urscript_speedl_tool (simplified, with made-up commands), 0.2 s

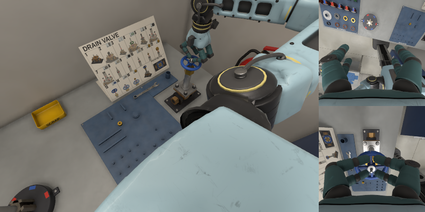R 146 412 486, 6 100 4, 65 -1 -76, 5, tips 19 -11 109, 19 11 109, -19 13 109, -19 -14 109. L -417 89 -49, 0 100 0, 61 0 79, 100, tips 19 58 131, 19 -58 131, -19 -58 131, -19 58 131. Base. Head -52 58. Camera 669, 0 85 53, 100 0 0

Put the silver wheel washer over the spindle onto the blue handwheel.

right: speedl(in_tool([-0.008, -0.001, -0.087, 0.00, 0.00, 0.00]), a=5)
right: rq_move(207)
right: set_thumb([0.000, -0.007, 0.001])
right: set_index([0.000, 0.009, -0.001])
right: set_middle([0.000, 0.005, 0.000])
right: set_ring([0.000, -0.005, 0.000])
left: speedl(in_tool([0.000, 0.000, 0.000, 0.00, 0.00, 0.00]), a=5)
left: rq_move(28)
left: set_thumb([0.000, 0.000, 0.000])
left: set_index([0.000, 0.000, 0.000])
left: set_middle([0.000, 0.000, 0.000])
left: set_ring([0.000, 0.000, 0.000])
set_base([0.000, 0.000, 0.00])
set_head([0.00, 0.00])
